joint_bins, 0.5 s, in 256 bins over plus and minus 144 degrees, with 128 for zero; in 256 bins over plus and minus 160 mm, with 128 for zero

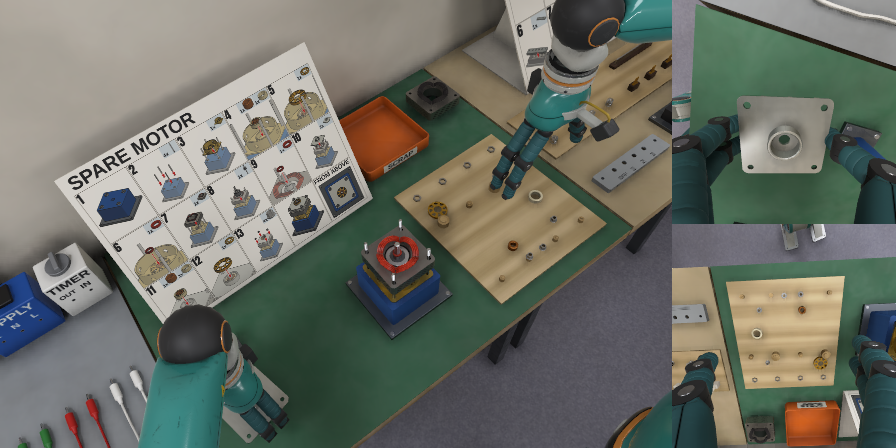R joints 128 91 -72 115 115 -101 -19, 433 -268 172, 0 1 -100, 24 97 1, 126, tips 0 -75 146, 12 74 147, -12 74 147. L joints 121 71 -87 92 -77 85 46, 564 238 42, -1 0 -100, 100 -1 -1, 69, tips 0 46 145, 12 -40 146, -12 -41 146. Torso joints 355. Base. Camera 277 262 778, 44 -36 -82, -75 -65 -11

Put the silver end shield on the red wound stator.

128 128 128 128 128 128 128 255 128 128 128 128 128 128 128 128 128 134 120 130 127 131 132 133 110 128 128 128 128 128 128 128 128 128 130 128 128 128
